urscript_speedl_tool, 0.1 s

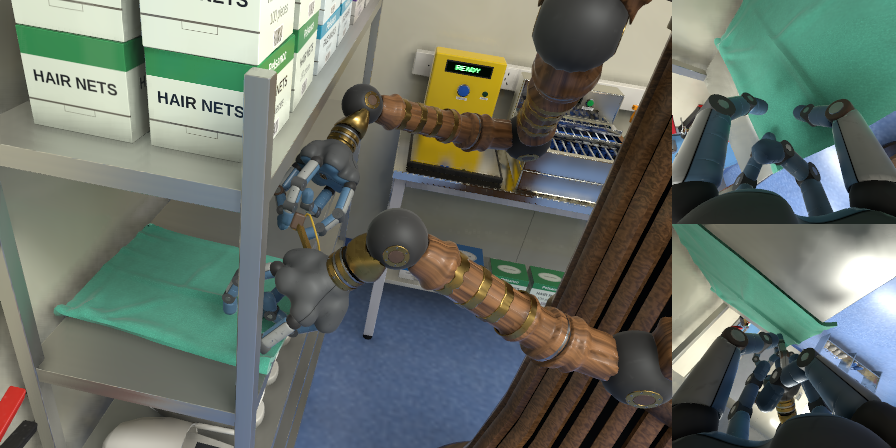R -8 538 823, -37 62 -70, 88 0 -47, 30, tips 0 -25 179, -26 0 113, 0 25 179, -45 0 179. L -58 596 617, -66 74 11, 17 0 98, 44, tips 0 32 179, 45 0 179, 0 -32 179, 26 0 114. Camera 1571, 6 54 84, 99 -12 0

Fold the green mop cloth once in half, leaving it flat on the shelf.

speedl(in_tool([0.000, 0.000, 0.000, 0.00, 0.00, 0.00]), a=5) # right
rq_move(216) # right
set_thumb([0.000, 0.000, 0.000]) # right
set_index([0.000, 0.000, 0.000]) # right
set_middle([0.000, 0.000, 0.000]) # right
set_ring([0.000, 0.000, 0.000]) # right
speedl(in_tool([-0.011, -0.003, 0.020, 0.00, 0.00, 0.00]), a=5) # left
rq_move(197) # left
set_thumb([0.000, 0.000, 0.000]) # left
set_index([0.000, 0.000, 0.000]) # left
set_middle([0.000, 0.000, 0.000]) # left
set_ring([0.000, 0.000, 0.000]) # left
